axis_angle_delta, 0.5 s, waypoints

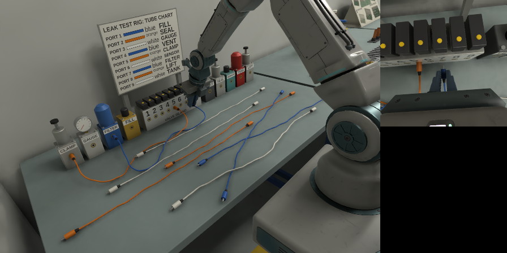R 677 -57 907, 43 -2 -90, -4 -100 0, 12. Base. Camera -41 506 1353, 68 -51 -52, -65 -75 -12

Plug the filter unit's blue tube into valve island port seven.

position: 1.3 -0.1 0.0; rotation: 0.06 0.19 -0.98 0.1; gripper: 0.0
base: 0.0 0.0 0.0
